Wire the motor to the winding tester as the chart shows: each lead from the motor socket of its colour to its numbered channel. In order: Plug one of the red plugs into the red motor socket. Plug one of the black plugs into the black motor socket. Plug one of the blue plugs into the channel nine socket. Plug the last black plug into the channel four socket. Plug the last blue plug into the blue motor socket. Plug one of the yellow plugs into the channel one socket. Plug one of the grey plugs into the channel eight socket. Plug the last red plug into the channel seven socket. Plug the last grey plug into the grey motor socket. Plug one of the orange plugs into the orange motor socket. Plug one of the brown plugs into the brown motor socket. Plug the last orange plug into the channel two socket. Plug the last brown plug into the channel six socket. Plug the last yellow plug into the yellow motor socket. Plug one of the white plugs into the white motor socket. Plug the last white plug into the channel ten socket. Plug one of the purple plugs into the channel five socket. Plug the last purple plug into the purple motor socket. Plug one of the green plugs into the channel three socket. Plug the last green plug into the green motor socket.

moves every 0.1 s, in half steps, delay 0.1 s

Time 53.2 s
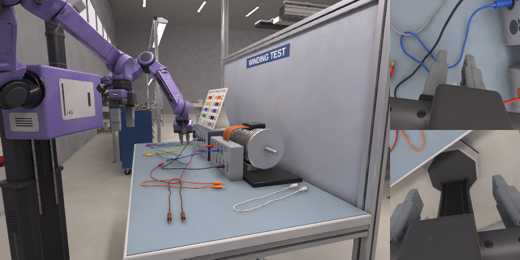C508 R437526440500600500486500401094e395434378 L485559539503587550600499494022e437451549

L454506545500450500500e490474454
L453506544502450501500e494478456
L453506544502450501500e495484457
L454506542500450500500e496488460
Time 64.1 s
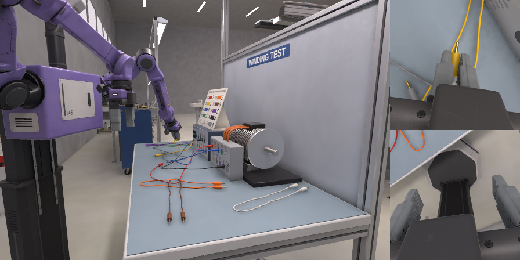C508 R437526440500600500486500401094e395435378 L472565599527582550588500453011e441453524

L529492506500550500500
L529490506500548500500
L529490506500548500500
L527490505500548500500
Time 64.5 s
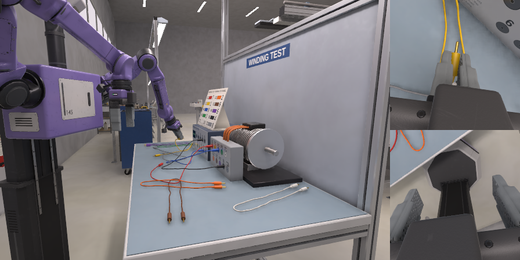C508 R437526440500600500486500401094e395434378 L477564600540582541571500429011e441452529

L527492505500550500500
L527492505500550500500
L534490506500548500500
L543490507498546499500e488500558
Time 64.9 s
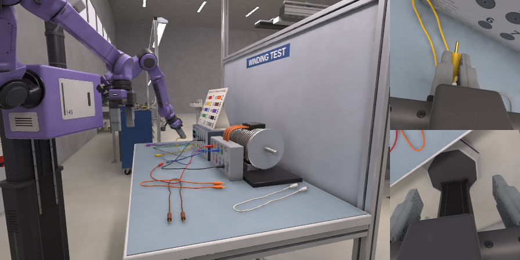C508 R437526440500600500486500401094e395434378 L482562601550582528548500412011e439450538

L549492511498536499500e493508550
L551496512500524500500
L543498510500512500500
L527498505
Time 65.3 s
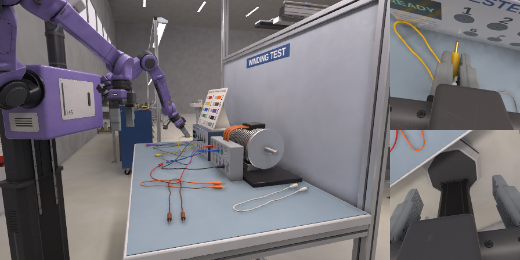C508 R437526440500600500486500401094e395434378 L490561603555582515527500404011e438451546

hold
hold
hold
hold
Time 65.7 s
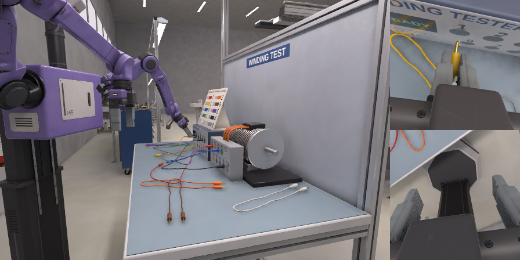C508 R437526440500600500486500401094e395434378 L493561603555582514525500403011e438452547

L506500501501500498500
L512500503502502497500
L519500504
L520500505
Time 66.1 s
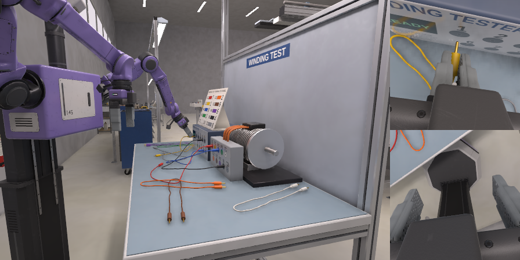C508 R437526440500600500486500401094e395434378 L494561604556582515525500403011e438452547

L523498504
L525498506
L523498504
L525498506500500496500
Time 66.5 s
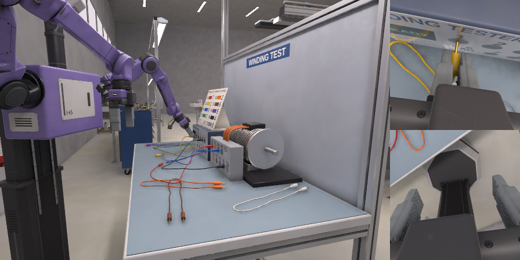C508 R437526440500600500486500401094e395434378 L496561604555582514524500403011e439454548

L516504505
hold
hold
hold
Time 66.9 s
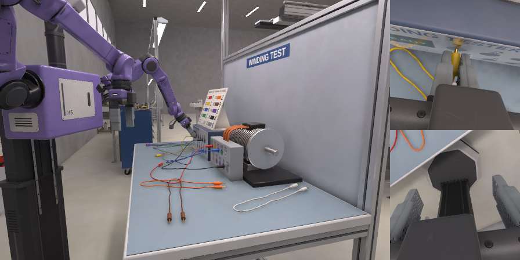C508 R437526440500600500486500401094e395434378 L498561605557581514524500403011e439454548

hold
L506504501500500500510
L506504501500500500508
hold
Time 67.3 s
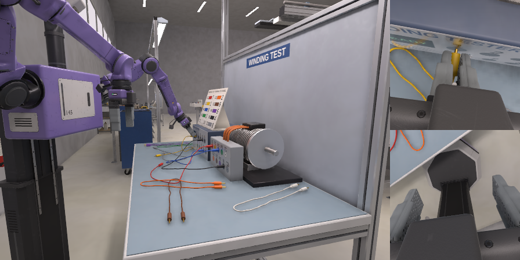C508 R437526440500600500486500401094e395434378 L498560605557581514524500403020e439454548

L500500500
L496498500
L488496497
L481496496
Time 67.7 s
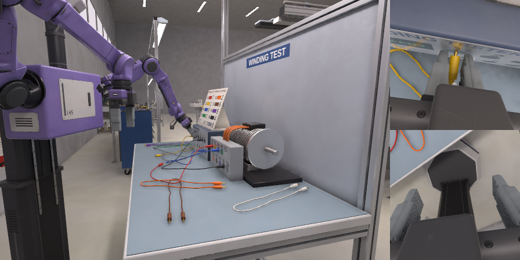C508 R437526440500600500486500401094e395434378 L499561605557581514524500403019e439455548

L484498495
hold
hold
hold
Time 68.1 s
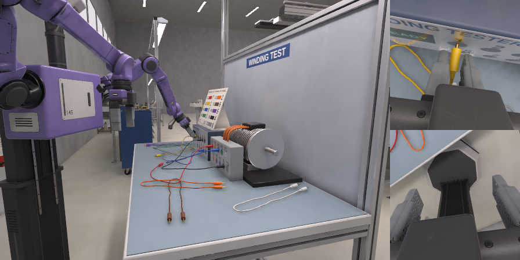C508 R437526440500600500486500401094e395434378 L497561604557581514524500403019e439453548

hold
L500500500500500500481
hold
hold
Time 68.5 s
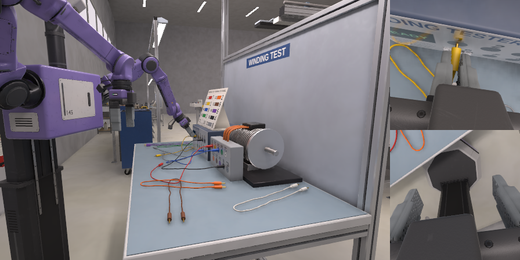C508 R437526440500600500486500401094e395434378 L497561604557581514524500403011e439453548

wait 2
L498498499
L503498502500498500500
L514498504
L522498506
L528498508
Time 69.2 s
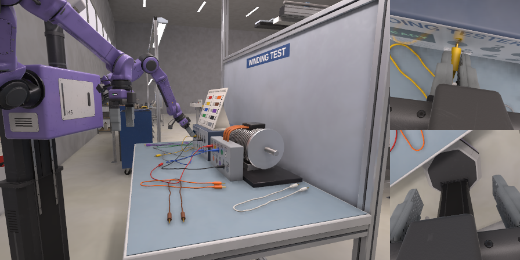C508 R437526440500600500486500401094e395434378 L497561604556581514525500403011e439453548

L530498509500500496500
hold
hold
hold
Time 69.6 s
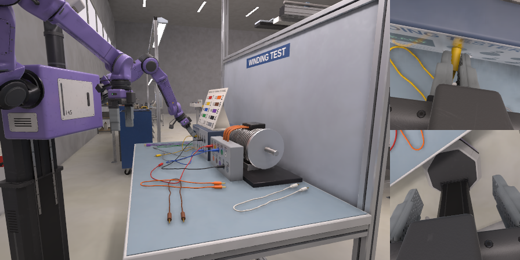C508 R437526440500600500486500401094e395434378 L498561605556582514525500403011e439454548

L511498504
L505500503
L497500501
L494500499501500498500
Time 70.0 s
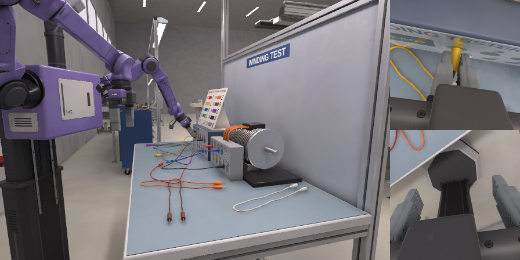C508 R437526440500600500486500401094e395434378 L498561605557581514525500403011e439454548

L494498499
hold
hold
L495498497500500500511
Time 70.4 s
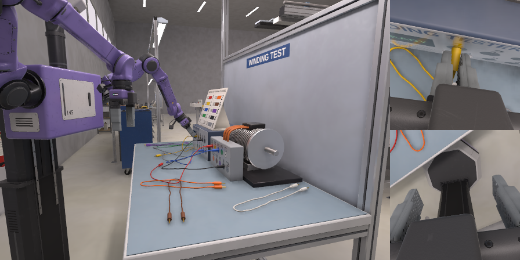C508 R438526440500600500486500401094e395434378 L498561605557581515525500403011e439454548

hold
hold
hold
L497498501
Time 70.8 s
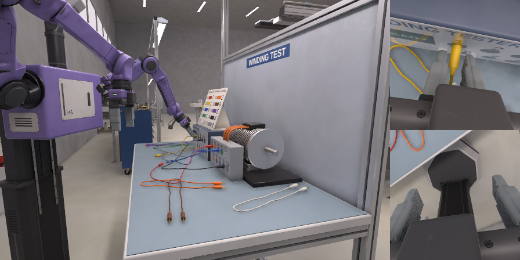C508 R437526440500600500486500401094e395434378 L497560604557581515525500403022e439453548

L483480497
L466458491
L439440485
L420438478
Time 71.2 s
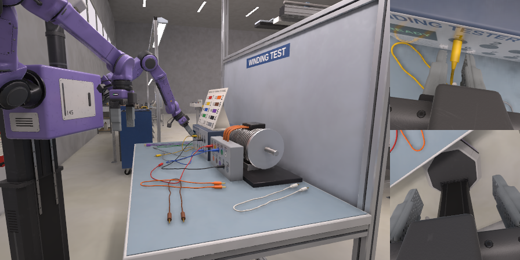C508 R437526440500600500486500401094e395434378 L494557604557581515525500403022e437451547

L409444476
L413456478
L429468483
L447478487
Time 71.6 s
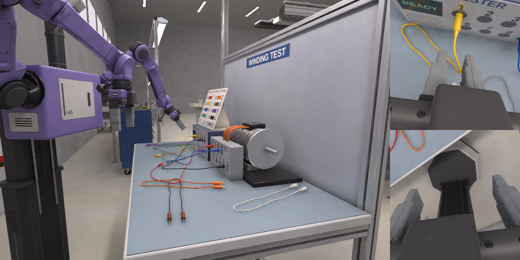C508 R437526440500600500486500401094e395434378 L480547600557580515525500403022e429440542

L467486492
hold
hold
hold
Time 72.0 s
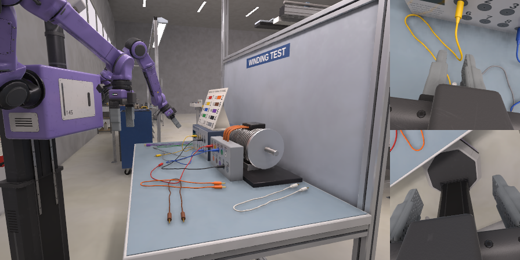C508 R437526440500600500486500401094e395434378 L474545599557581515525500403022e425436540

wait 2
L503498499e497498505
L508496498500498496500e494496506
L514492499501496491500e492496505
L520490498504494486500e492496505
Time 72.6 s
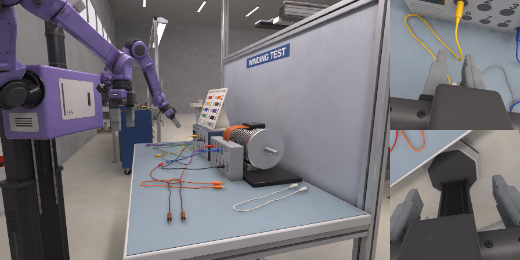C508 R437526440500600500486500401094e395434378 L475545599558580515525500403022e425436541

L524484498504490481500e491494504
L528480500505488480500e490492505
L528478503506486478500e489492507
L526476504508482479500e486490508
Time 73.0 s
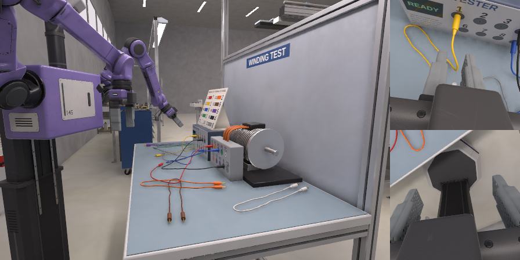C508 R437526440500600500486500401094e395434378 L479543598564574519530499405022e423435541

L523476504508478479500e484490507
L516476508508474479500e481488508
L509478508509472482500e480490509
L499484509508470486500e480488509
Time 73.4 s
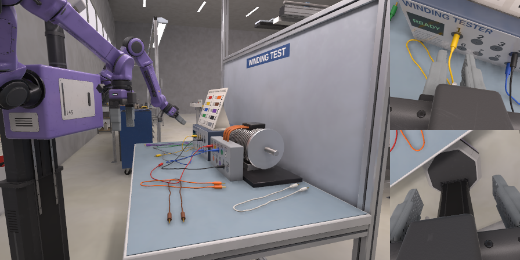C508 R437526440500600500486500401094e395434378 L483539599570565530540499409022e421433543

L490488505505468491500e480488509
L482494503503466495500e479488508
L473500498500466500500e479488508
L467508492497466505500e478490510
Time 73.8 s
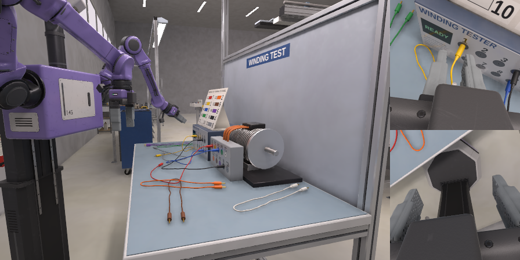C508 R437526440500600500486500401094e395434378 L482536600567559545556499417022e417431544

L463514485493468508500e479490508
L460518478489470510500e479490508
L458520473487472513500e481490508
L459522468486476515500e481492508
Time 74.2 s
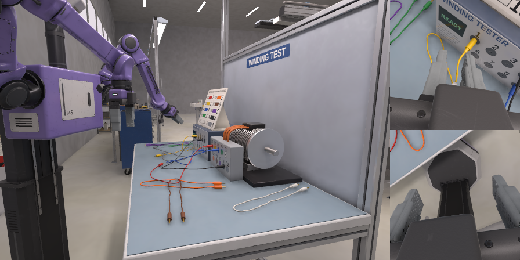C508 R437526440500600500486500401094e395434378 L476538598556563554570499429022e414429546

L461524465485478514500e481494508
L463524461485482514500e484494507
L466520463486486512500e485494505
L472518465486488512500e488494504
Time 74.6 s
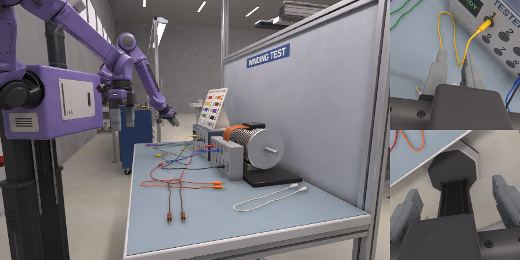C508 R437526440500600500486500401094e395435378 L470542593543571555579500439022e410428547

L476514469488492509500e491496504
L482512475489494507500e492498502
L487508483492496505500e495498501
Le497500501
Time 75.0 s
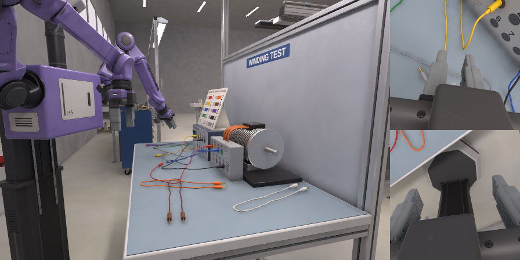C508 R437526440500600500486500401094e395434378 L465544587536577552582500443022e409427548

hold
hold
L499502497500498500500
L494510494500490500500
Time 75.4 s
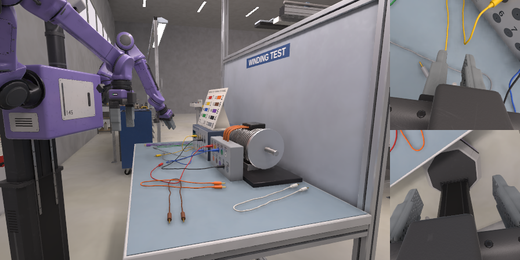C508 R437526440500600500486500401094e395434378 L465545586534579551583500444022e408427548

L488522488502480501500
L484536484503468499500
L480544479503460499500
L477548477501456498500
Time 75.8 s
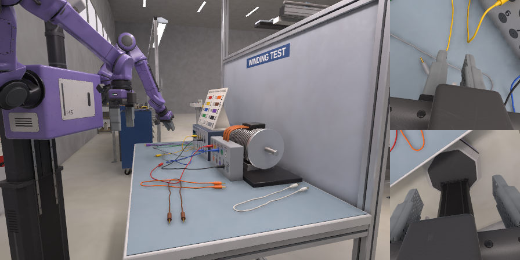C508 R437526440500600500486500401094e395434378 L463548585529578555588500452022e412429547

L473550475501456498500
L472552476503456499500
L472552476502456501500
L472554476502456501500
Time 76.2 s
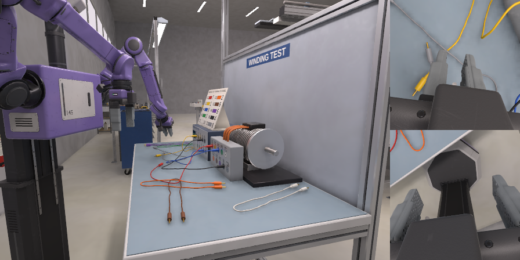C508 R437526440500600500486500401094e395434378 L459556581516578561597500476022e422435545

L473556479502456501500
L473560486502458501500
L475560494502462501500
L481556505500472500500
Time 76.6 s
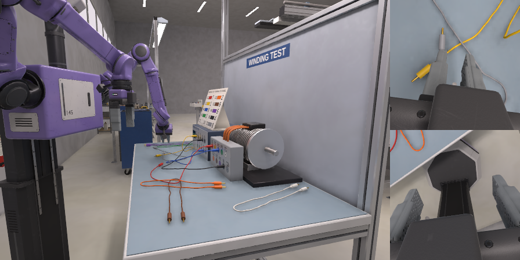C508 R437526440500600500486500401094e395434378 L455566577499577564600500501022e431443545

L487546513
L493528512500494500500
hold
L499504502
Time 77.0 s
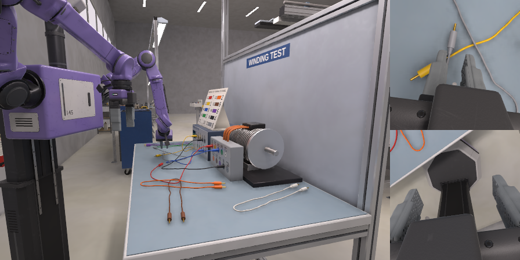C508 R437526440500600500486500401094e395434378 L452574579491577564599500514022e437450548

hold
hold
hold
L495514516498504499500
L489530531498506499500
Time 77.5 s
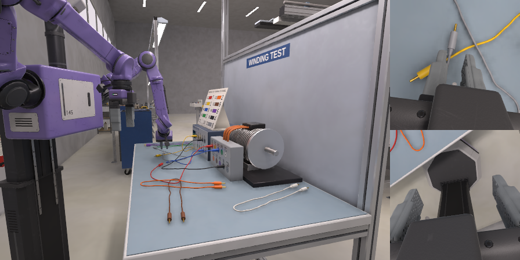C508 R437526440500600500486500401094e395434378 L452574579491577564599501514022e437451548

L485544545498508499500
L487548548
L491542541498504499500
L493534531
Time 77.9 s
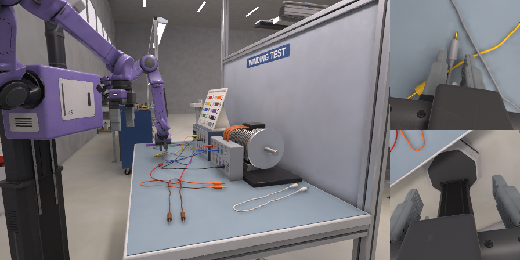C508 R437526440500600500486500401094e395434378 L450580585493577563599500510022e439455550

L497520517
hold
hold
hold
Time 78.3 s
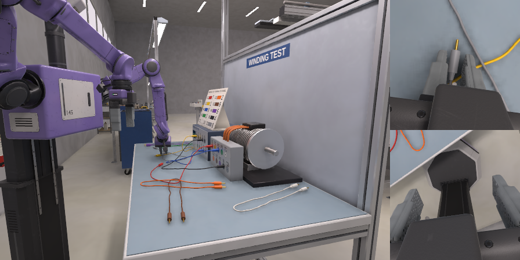C508 R437526440500600500486500401094e395434378 L450584589494577563600500510022e441459552

hold
L499502502500500500478
hold
hold
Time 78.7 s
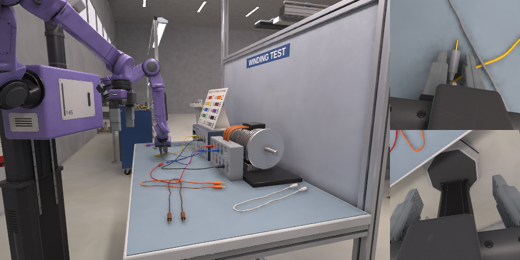C508 R437526440500600500486500401094e395434378 L450585589494577563600500509022e441459552

hold
L503488495502504501500
L508462484502510501500
L517448475502520501500
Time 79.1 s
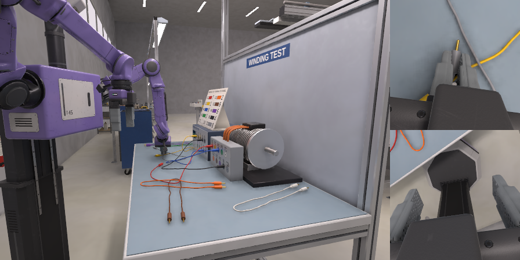C508 R437526440500600500486500401094e395434378 L450584589495577563600500509011e440459552

L525452473500532500500
L532468477500542500500
L536482482500548500500
L538492483500550500500
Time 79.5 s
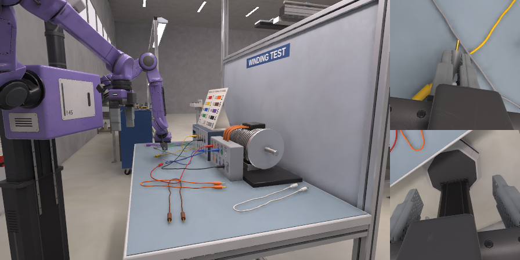C508 R437526440500600500486500401094e395434378 L453577585504577564600500493011e438452548

L540494484500550500500
L539494482500548500500
L537494480501548498500
L537496480501548498500
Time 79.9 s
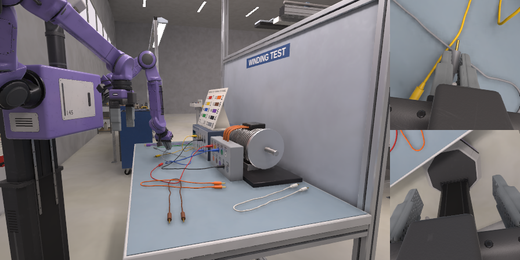C508 R437526440500600500486500401094e395434378 L460576582522577560594500465011e437450545

L536498482501550498500
L537498480500550500500
L536500479500550500500
L536498479500550500500
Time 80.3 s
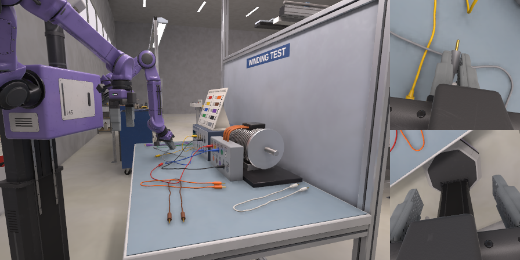C508 R437526440500600500486500401094e395434378 L466575579538577552580500440011e436450547

L536498479500550500500
L536498479500550500500
L537500478500550500500
L534500478500548500500
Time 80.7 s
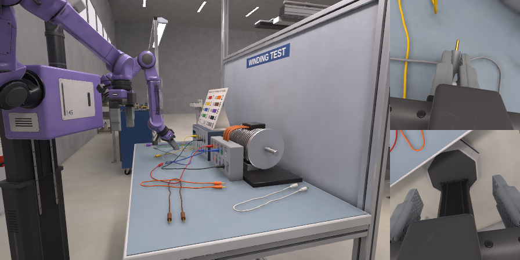C508 R437526440500600500486500401094e395434378 L472575575551577539560500420011e435449551

L534500478500548500500
L543500484498544499500
L559502491498538499500
L575502503498526499500
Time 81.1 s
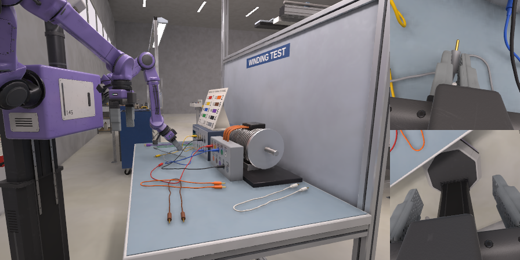C508 R437526440500600500486500401094e395434378 L478575572560577523536500407011e433450557

L585502514500514500500
L585500518
L574500517
L551498512
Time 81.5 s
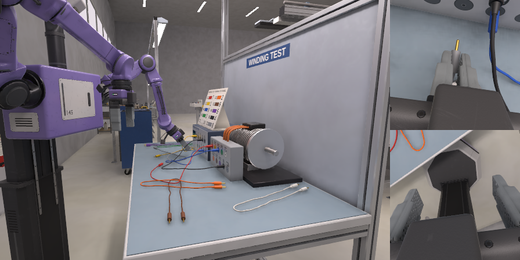C508 R437526440500600500486500401094e395434378 L492575573562577516525500403011e433453561

L529498506
hold
hold
hold
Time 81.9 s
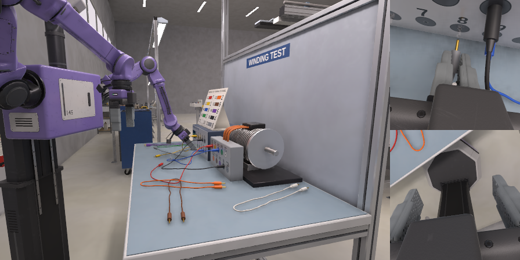C508 R437526440500600500486500401094e395434378 L498575575562577516525500403011e434455560

L508498502
L515498502
L521498503
L523498504
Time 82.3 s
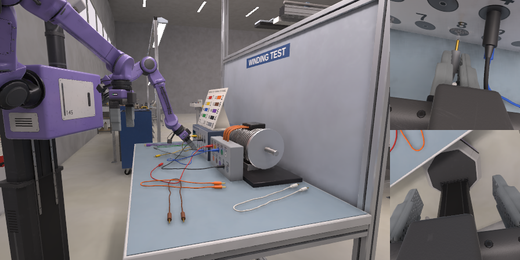C508 R437526440500600500486500401094e395434378 L500575575562577516525500403011e435455560

L525498506
L525500506
L526500507
L528500508
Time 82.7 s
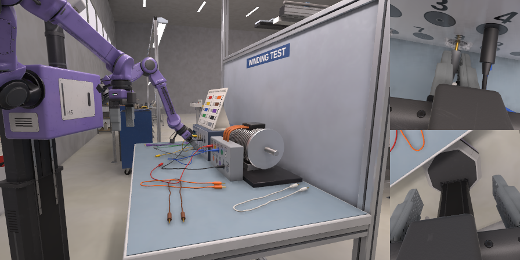C508 R437526440500600500486500401094e395434378 L503575576562577516525500403011e436456560

L531500507
L528500508
L528498508
hold
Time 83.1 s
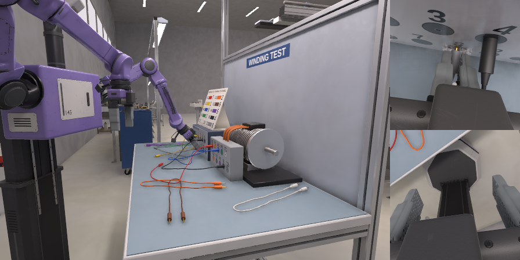C508 R436526440500600500486500401094e395434378 L505575577560578516525500403011e436457560

hold
hold
L506500501
L496500500
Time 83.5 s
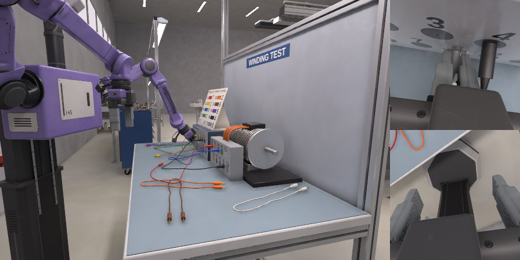C508 R437526440500600500486500401094e395434378 L506575577560578515525500403011e436458560

L494500499
hold
hold
hold
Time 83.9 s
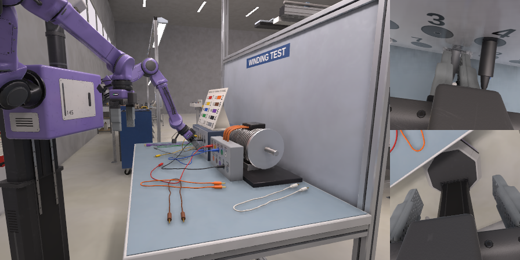C508 R438526440500600500486500401094e395434378 L506575577562577516525500403011e436457560

hold
hold
L495500497499500502511
hold
hold
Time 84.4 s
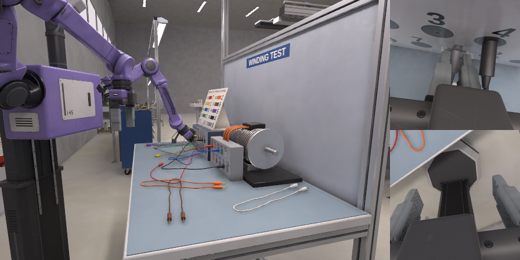C508 R437526440500600500486500401094e395434378 L506575577562577516525500403022e436457560

hold
L489488496
L472468492
L456440488
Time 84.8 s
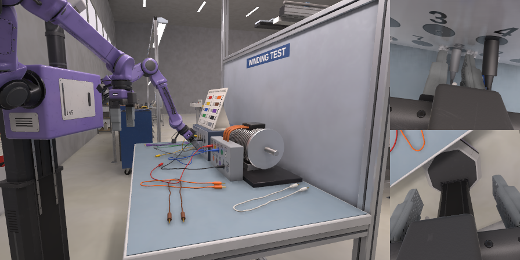C508 R437526440500600500486500401094e395434378 L505575577562577516525500403022e436457560

L447416484
L440400483
L436394482
L433402483
